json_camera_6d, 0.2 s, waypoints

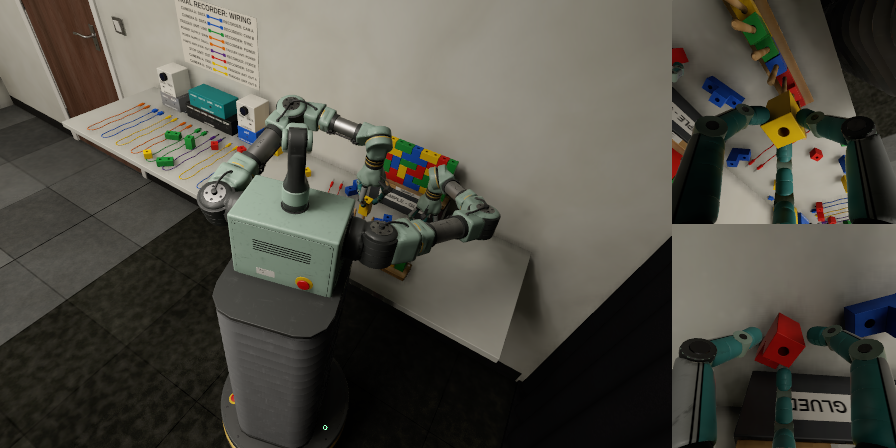R 344 3 1508, -10 72 69, -55 -61 56, 53, tips 0 -34 147, 30 18 147, -31 18 147. L 105 -81 1293, -9 71 70, -50 57 -65, 33, tips 0 23 145, 23 -12 146, -22 -12 146. Base. Camera 1069, 10 -72 -69
{"right": {"position": [0.344, 0.003, 1.508], "rotation": [-0.827, 0.321, -0.461, -0.553, -0.614, 0.564], "gripper": 0.053, "thumb": [0.000, -0.034, 0.147], "index": [0.030, 0.018, 0.147], "middle": [-0.031, 0.018, 0.147]}, "left": {"position": [0.105, -0.081, 1.293], "rotation": [0.860, 0.411, -0.302, -0.502, 0.574, -0.647], "gripper": 0.033, "thumb": [0.000, 0.023, 0.145], "index": [0.023, -0.012, 0.146], "middle": [-0.022, -0.012, 0.146]}, "base": [0.000, 0.000, 0.000]}

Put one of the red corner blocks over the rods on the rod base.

{"right": {"position": [0.343, 0.011, 1.516], "rotation": [-0.827, 0.324, -0.459, -0.553, -0.616, 0.562], "gripper": 0.031, "thumb": [0.000, -0.022, 0.147], "index": [0.019, 0.012, 0.147], "middle": [-0.019, 0.011, 0.147]}, "left": {"position": [0.103, -0.062, 1.312], "rotation": [0.860, 0.411, -0.302, -0.503, 0.579, -0.642], "gripper": 0.019, "thumb": [0.000, 0.018, 0.143], "index": [0.007, -0.008, 0.140], "middle": [-0.007, -0.008, 0.140]}, "base": [0.000, 0.000, 0.000]}
